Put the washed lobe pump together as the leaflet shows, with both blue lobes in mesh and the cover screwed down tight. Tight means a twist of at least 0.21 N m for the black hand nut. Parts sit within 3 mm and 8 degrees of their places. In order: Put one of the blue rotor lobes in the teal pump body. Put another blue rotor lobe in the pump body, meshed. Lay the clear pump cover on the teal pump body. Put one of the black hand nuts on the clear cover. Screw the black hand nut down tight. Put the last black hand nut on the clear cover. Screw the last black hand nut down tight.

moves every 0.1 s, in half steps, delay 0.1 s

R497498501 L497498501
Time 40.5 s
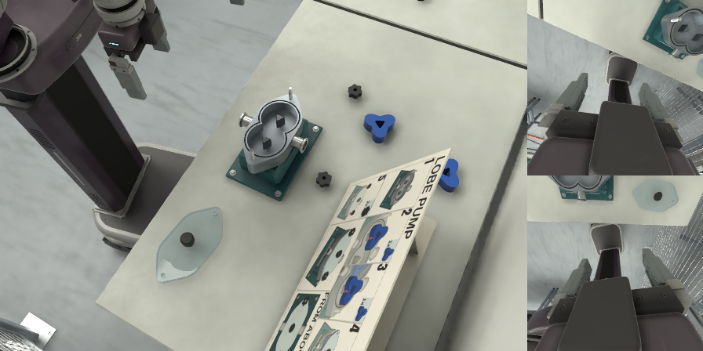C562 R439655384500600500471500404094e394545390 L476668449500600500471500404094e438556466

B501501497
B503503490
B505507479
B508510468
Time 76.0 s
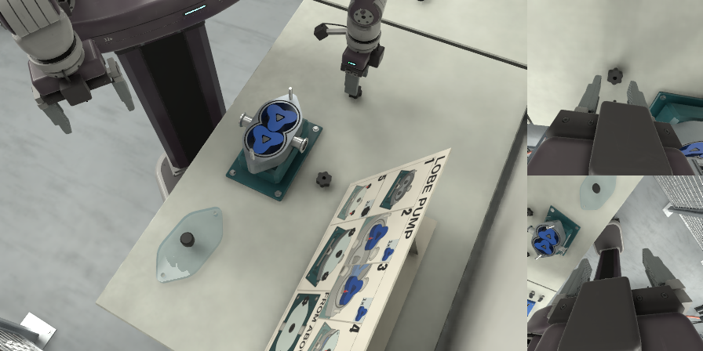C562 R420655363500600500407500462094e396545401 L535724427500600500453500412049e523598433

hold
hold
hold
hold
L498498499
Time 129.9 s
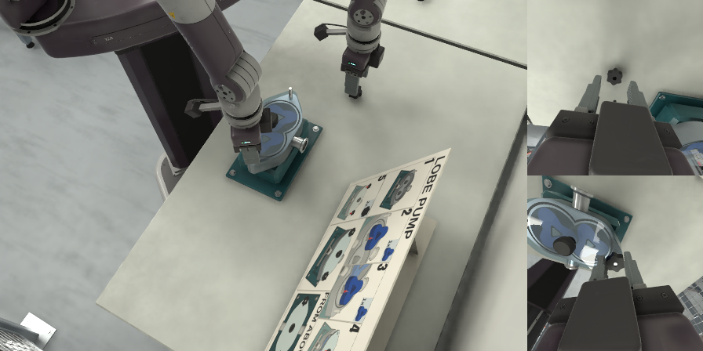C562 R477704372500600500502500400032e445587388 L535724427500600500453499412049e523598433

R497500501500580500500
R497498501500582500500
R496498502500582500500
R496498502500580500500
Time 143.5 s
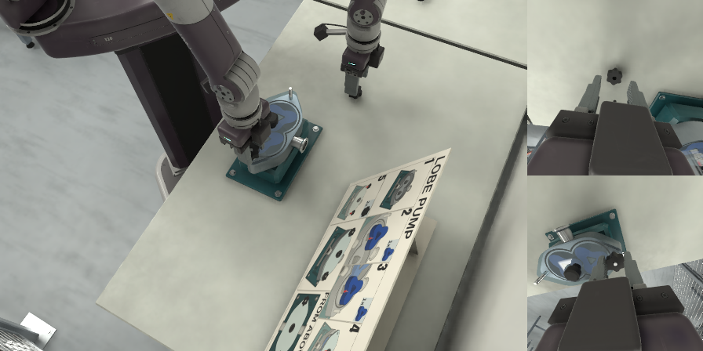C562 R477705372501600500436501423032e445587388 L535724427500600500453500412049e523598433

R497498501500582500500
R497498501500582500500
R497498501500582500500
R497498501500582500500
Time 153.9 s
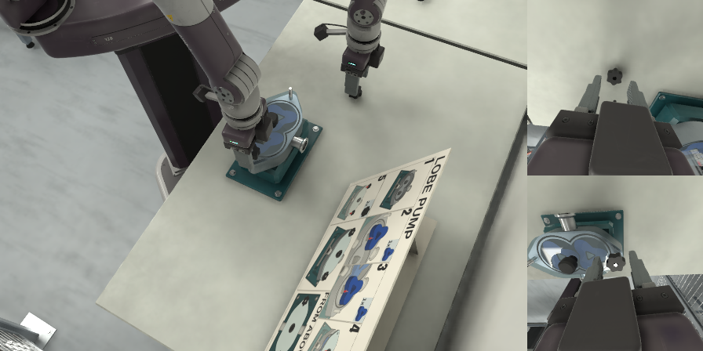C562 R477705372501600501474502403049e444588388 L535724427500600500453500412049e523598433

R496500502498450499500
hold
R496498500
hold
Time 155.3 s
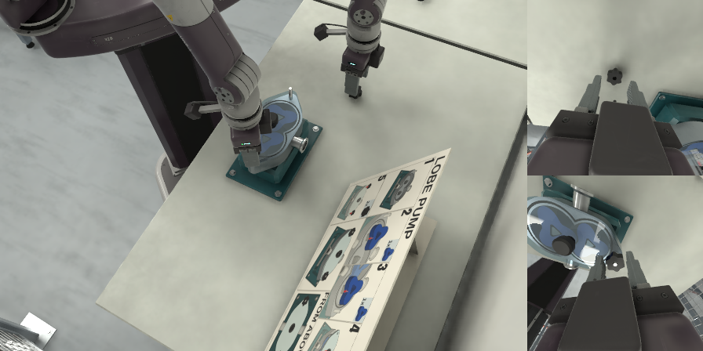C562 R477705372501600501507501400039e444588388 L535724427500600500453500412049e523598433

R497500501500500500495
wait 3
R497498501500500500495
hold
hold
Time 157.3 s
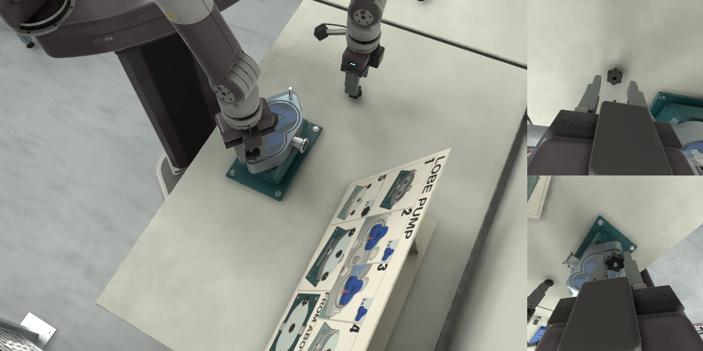C562 R477705372501600500404501472032e444588388 L535724427500600500453499412049e523598433

R496498502501582498500
R497498501501582498500
R497498501501582498500
R497498501500582500500
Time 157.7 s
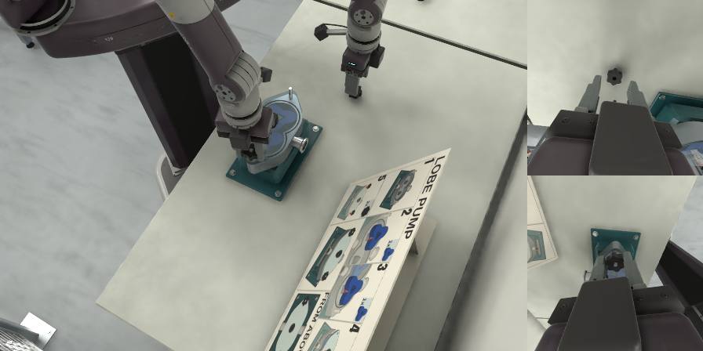C562 R477705372501600499405501530032e444587388 L535724427500600500453500412049e523598433

R497498501500582500500
R497498501500580500500
R497498501500582500500
R497498501500582500500
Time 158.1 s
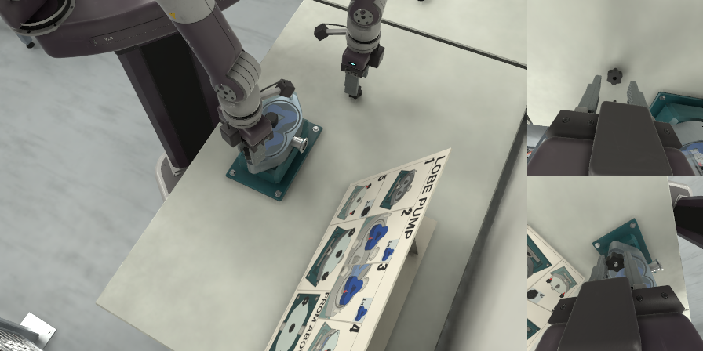C562 R477705372500600499439501579032e445588388 L535724427500600500453499412049e523598433

R497498501500582500500
R497498501500564500500
R497498501500534500500
hold
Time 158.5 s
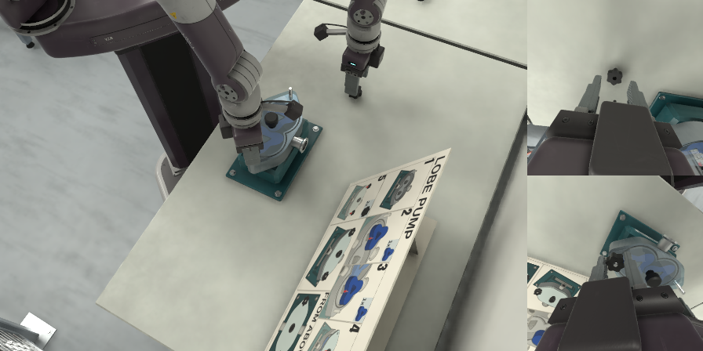C562 R477705372499600499489501599033e445588388 L535724427500600500453500412049e523598432

hold
R497498501500500500518
hold
hold
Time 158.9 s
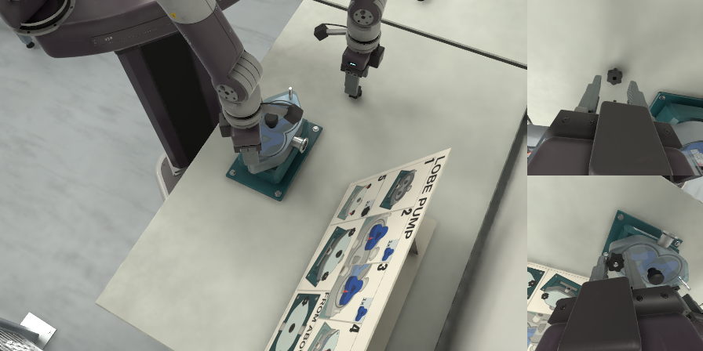C562 R477705372499600499493501600036e445588388 L535724427500600500453499412049e523598433

hold
hold
R496498502500474500500
R499498502500426500500
R499498502500390500500
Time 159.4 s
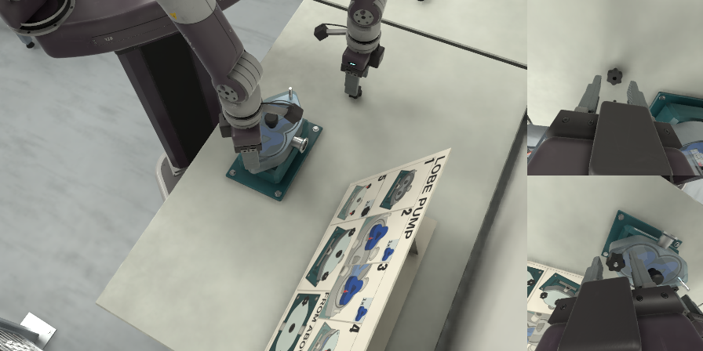C562 R477705372499600499487501599050e445588388 L535724427500600500453500412049e523598433

R499500502498378499500
R497500501498376499500
R497498501500378500500
R497498501500376500500
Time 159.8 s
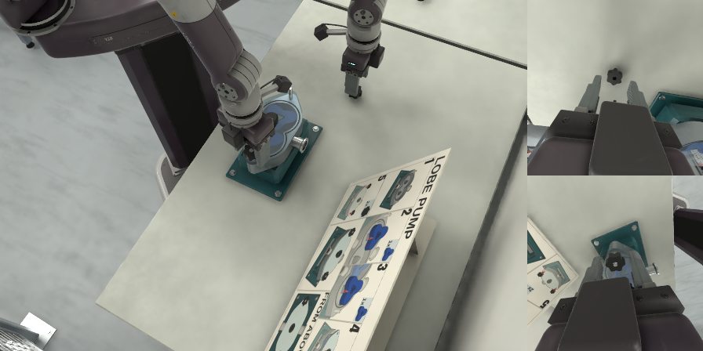C562 R477705372500600498417501556050e445588389 L535724427500600500453500412049e523598433

R499498502500376500500
R499498502500378500500
R500498500500376500500
R497498501500376500500
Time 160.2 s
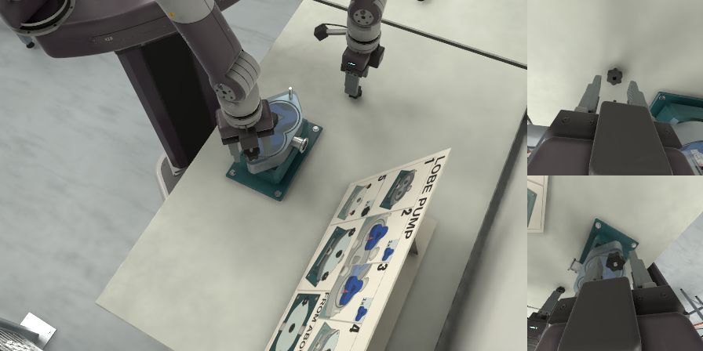C562 R477705372501600499404501470050e445587388 L535724427500600500453500412049e523598433

R497498501500378500500
R497498501500376500500
R497498501498378499500
R496498502498404499500
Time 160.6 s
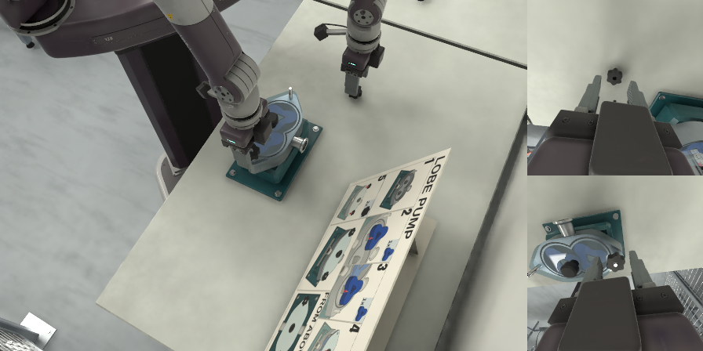C562 R477705372502600501464501407050e444588388 L535724427500600500453500412049e523598433

R496498502500452500500
hold
hold
hold
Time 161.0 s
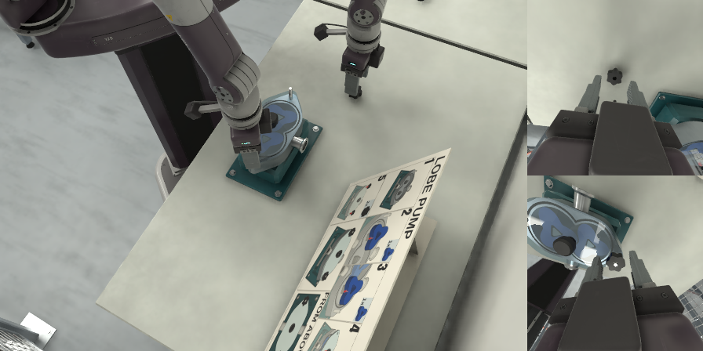C562 R477705372502600501507501400050e444588388 L535724427500600500453500412049e523598433

hold
R497500501500500500495
hold
R497498501500500500495
hold
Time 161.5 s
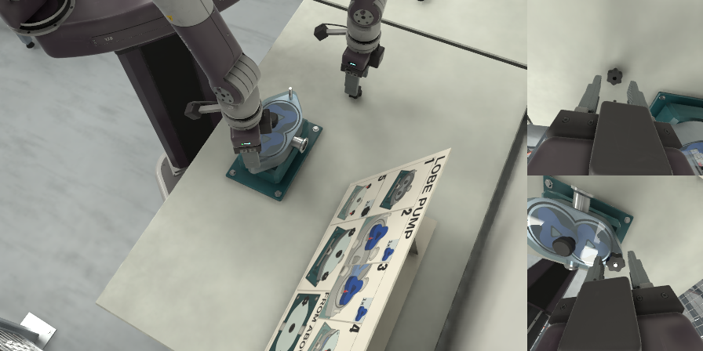C562 R477705372501600501507501400045e444588388 L535724427500600500453500412049e523598433

R497498501498500499495
hold
R496498502500500500495
hold
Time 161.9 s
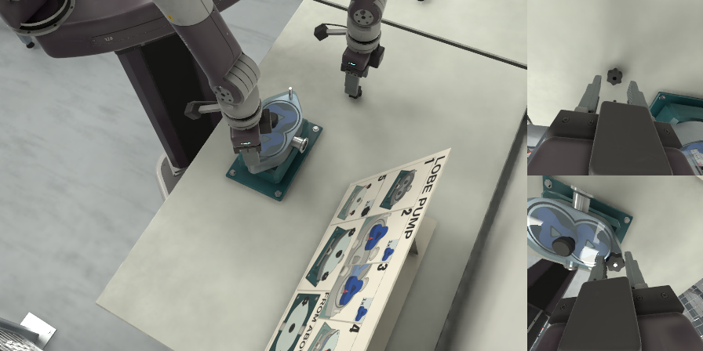C562 R477705372502600501507500400035e444588388 L535724427500600500453500412049e523598433

R497498501500500500495
hold
hold
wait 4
R497498501500518500500
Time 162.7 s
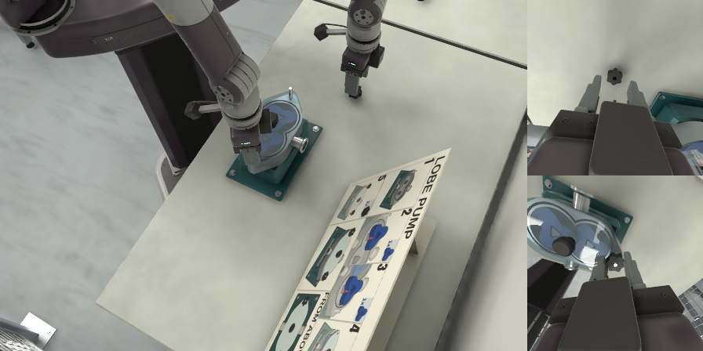C562 R477705372502600501507501400032e444588388 L535724427500600500453499412049e523598433

R497498501500550500500
R497498501500574500500
R497498501501582498500
R497498501500486500500
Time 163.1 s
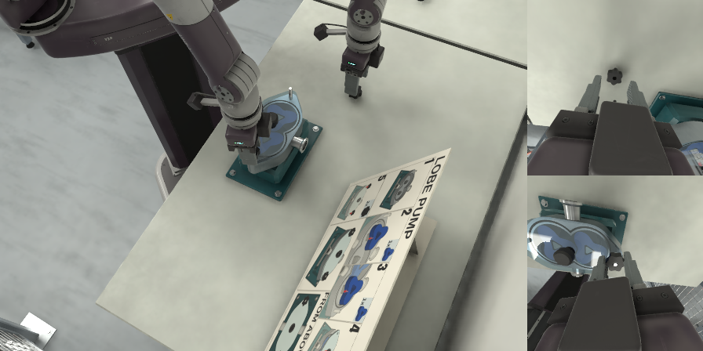C562 R477705372501600500477500403032e444588388 L535724427500600500453500412049e523598433

hold
hold
hold
hold
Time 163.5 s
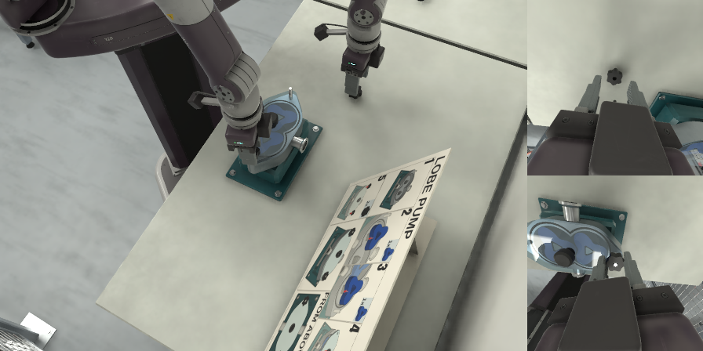C562 R477705372501600500482500402032e444588388 L535724427500600500453499412049e523598433

R497498501500500500518
hold
hold
hold
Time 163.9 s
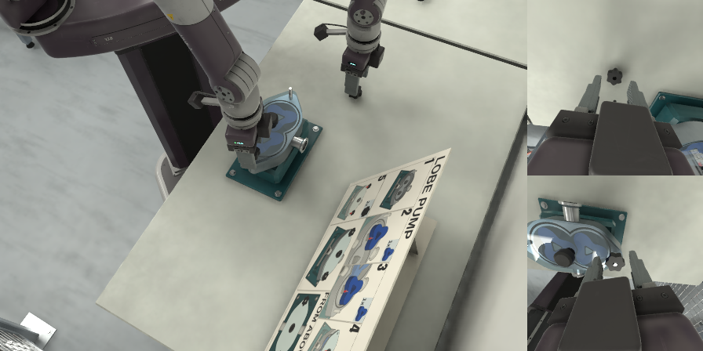C562 R477705372501600500482500402050e444588388 L535724427500600500453500412049e523598433

hold
R497498501500498500500
R496498502500496500500
hold
R499498502
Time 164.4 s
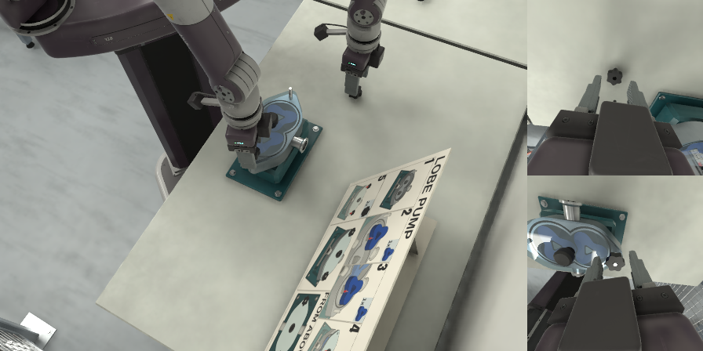C562 R477705372501600500484500401050e444588388 L535724427500600500453500412049e523598433

hold
hold
hold
R497500501500500500495
hold
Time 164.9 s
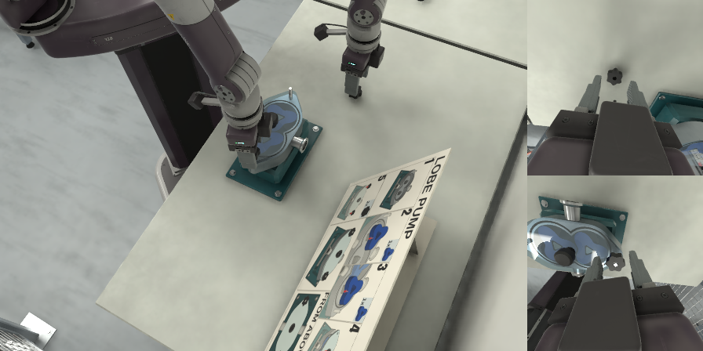C562 R477705372501600500484500401050e444588388 L535724427500600500453500412049e523598433

R497498501500500500495
hold
R497498501498500499495
hold
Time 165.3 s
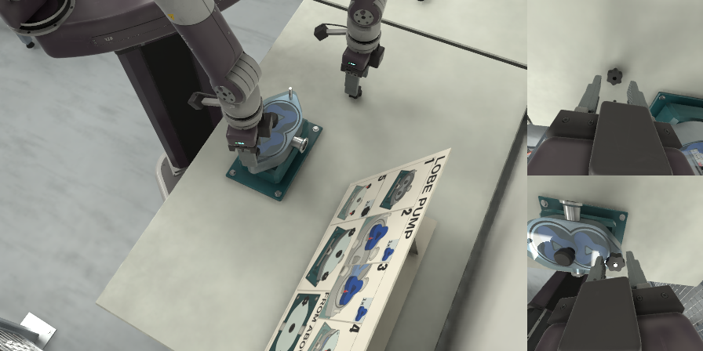C562 R477705372501600500484501401039e444588388 L535724427500600500453500412049e523598433

R496498502500500500495
hold
R497498501501500498495
hold
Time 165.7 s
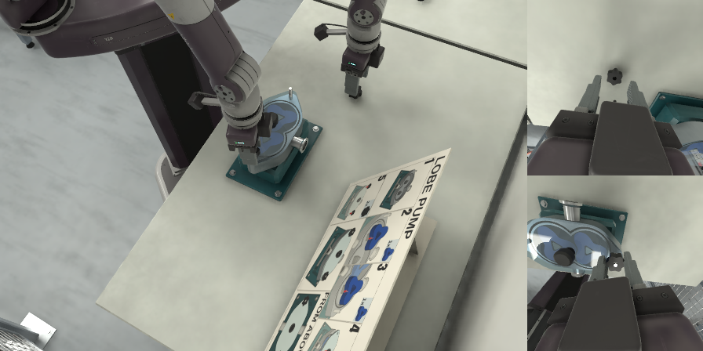C562 R477705372501600500484500401032e444588388 L535724427500600500453500412049e523598433

R497498501500500500500
hold
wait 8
R497498501500504500500
R497498501500514500500
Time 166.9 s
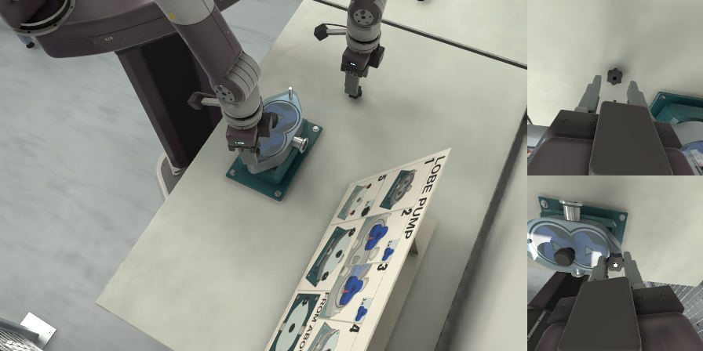C562 R477705372501600500484500401031e444588388 L535724427500600500453499412049e523598433

R497498501500522500500
R497498501500500500500
hold
hold
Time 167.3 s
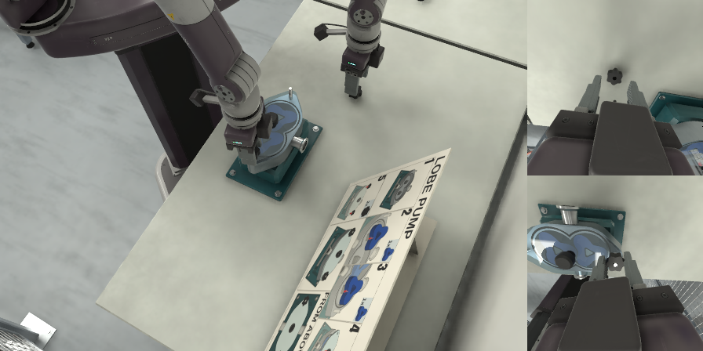C562 R477705372501600500478500402032e444588388 L535724427500600500453500412049e523598433

hold
hold
R497498501500500500518
hold
hold
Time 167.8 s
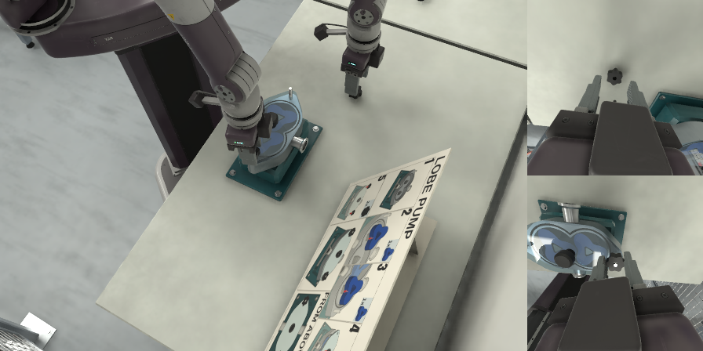C562 R477705372501600500480500402046e444588388 L535724427500600500453499412049e523598432

hold
R496492502
R496480502
R497464501
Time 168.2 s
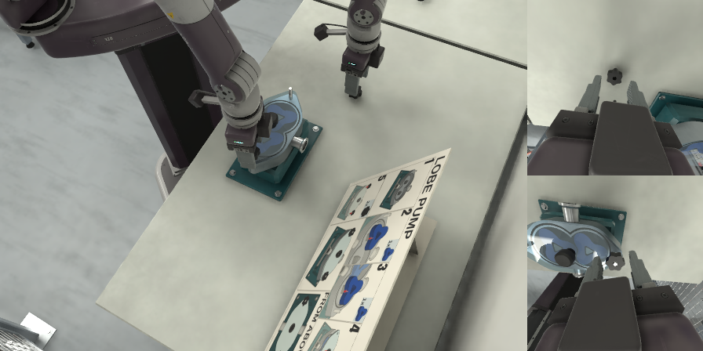C562 R477704372501600500480500402050e444587388 L535724427500600500453500412049e523598433

R497448498
R488432493
R475426483500502500500
R454438468500510500500
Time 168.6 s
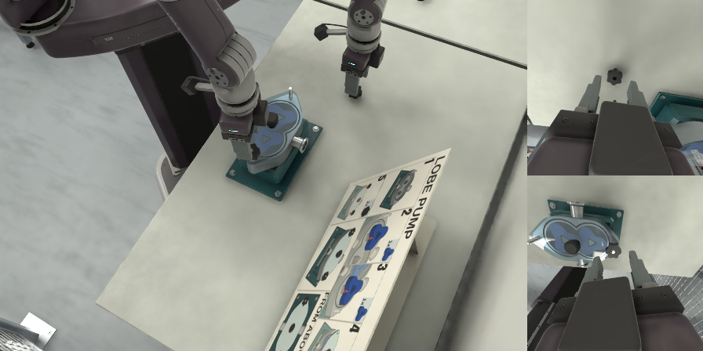C562 R476692370501600500480500402050e440580390 L535724427500600500453499412049e523598433

R437460456500516500500
R428474449501520503500
R424480444501520503500
R426482445501520503500
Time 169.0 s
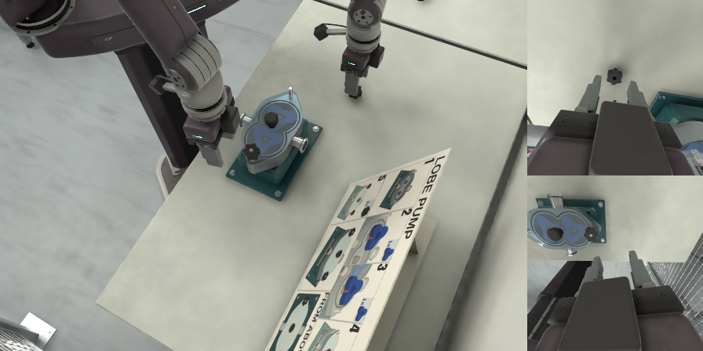C562 R463684361501600500469500405050e430571386 L535724427500600500453499412049e523598433

R426484448499520502500
R436486455499518502500
R448490467499514502500
R463492476499510502500
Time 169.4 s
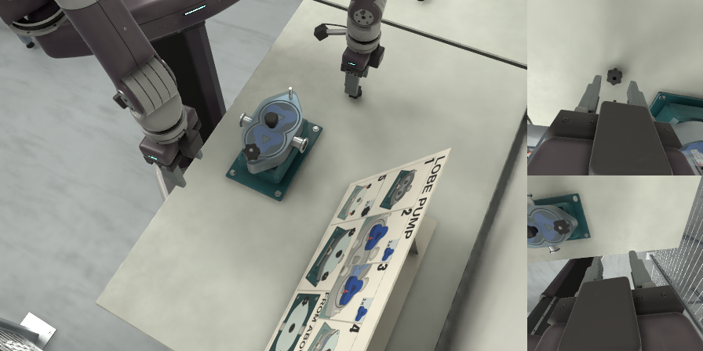C562 R450681350501600500456501410050e422568381 L535724427500600500453500412049e523598433

R477494484
hold
hold
hold
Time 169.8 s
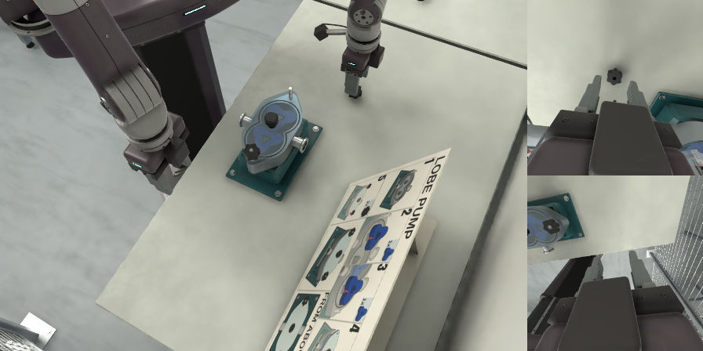C562 R446680347501600500454500411050e419567380 L535724427500600500453500412049e523598433

hold
hold
L497502501
L497508501
L497510501
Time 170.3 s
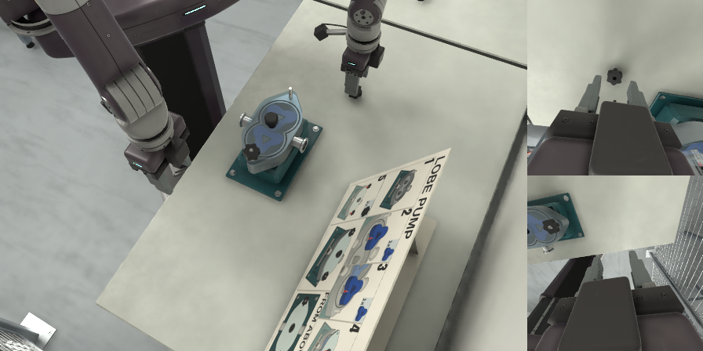C562 R446680348500600500454500411050e419567380 L535725427500600500453500412049e523599433

L499510502500498500500
L496510502
L496508502
L497508501
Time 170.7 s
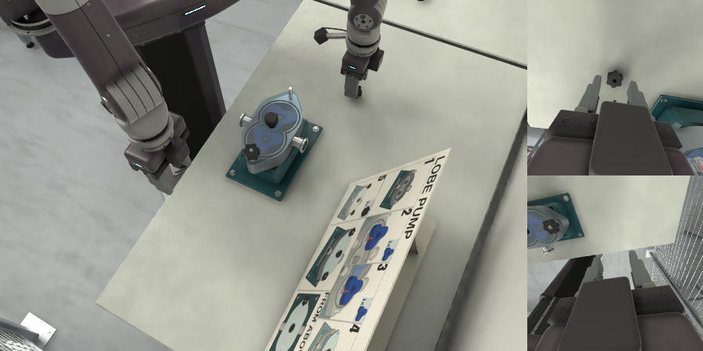C562 R446681348500600500454500411050e419567380 L535727427499600500453500412049e524601432

L497510501
L497510501500498500500
L499510502
L499510502
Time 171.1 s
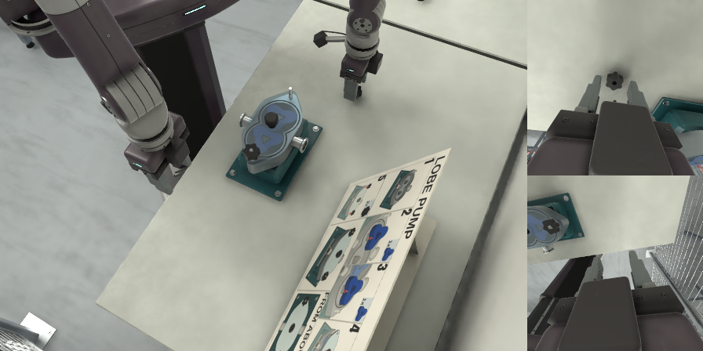C562 R446680348500600500454500411050e419567380 L534729427499600500453500411049e524603432

L497510501
L497508501
L497508501498498499500
L498510503
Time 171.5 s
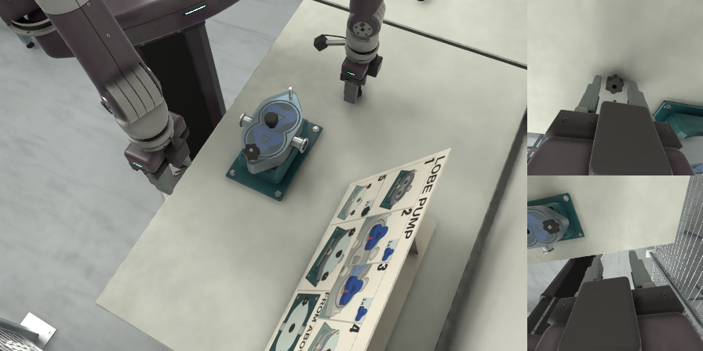C562 R446680348500600500454500411050e419567380 L535732427499600500454500411049e525606432

hold
L497500501
hold
hold
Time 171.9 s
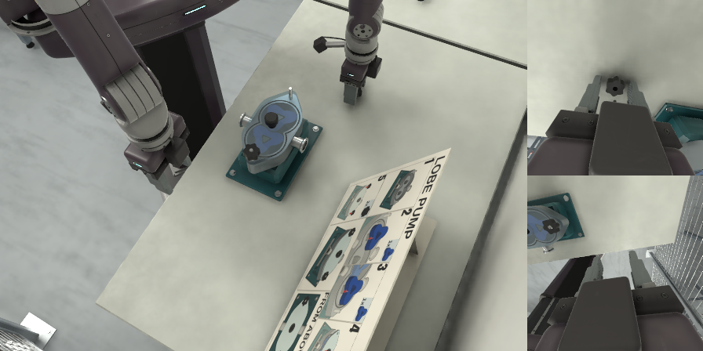C562 R446680348500600500454500411050e419567380 L535734427500600499455499411049e523608433

L499498502501500498460
L499498502501500498460
L497498501500500500460
L497498501500500500490
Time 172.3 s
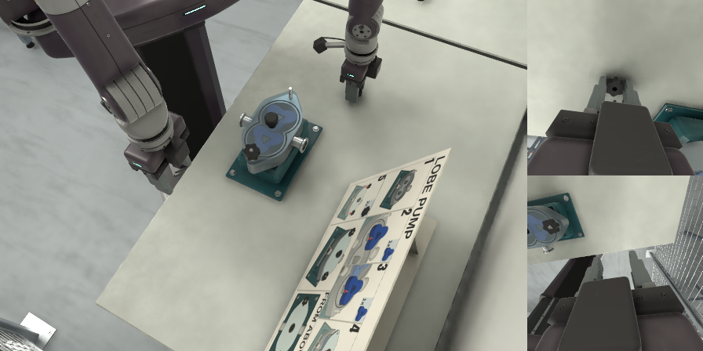C562 R446680348500600500454500411050e419567380 L535734427500600500455500411032e525607432

L497498501500500500490
L497498501500500500490
hold
hold
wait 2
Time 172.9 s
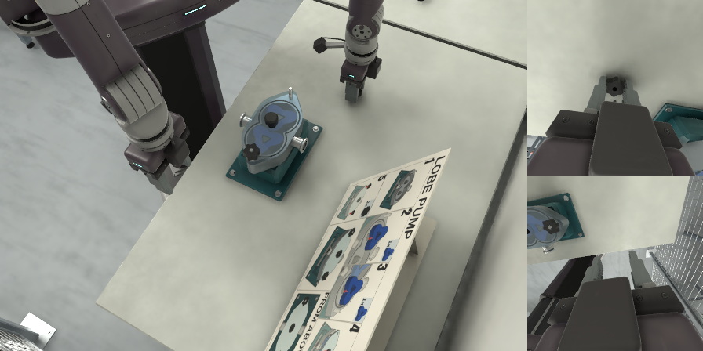C562 R446681348500600500454500411050e419567380 L535734427500600500455500411032e525607432

L497492501
L497484501
L496472500
L493460500
L494444499
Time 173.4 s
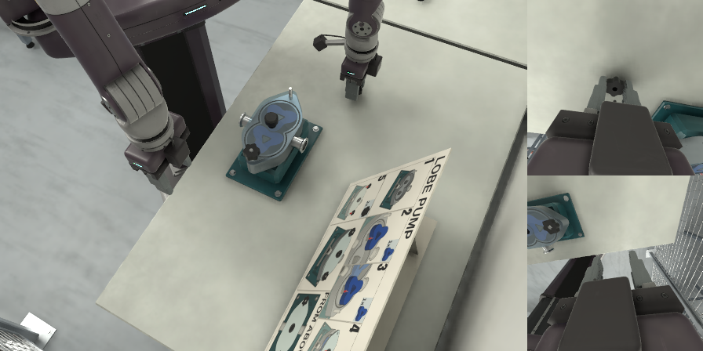C562 R446681348500600500454500411050e419567380 L535731427500600500455500411032e524604432

L494432499
L495420497
L490410497
L482408494
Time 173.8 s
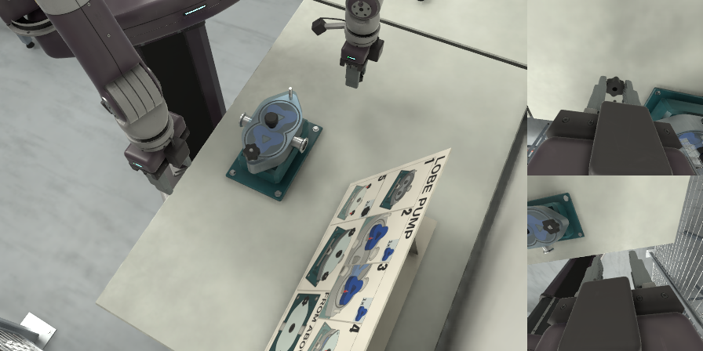C562 R446681348500600500454500411050e419567380 L534719427500600499455500411032e521591433

L475410492
L459422483
L441434475
L425458465
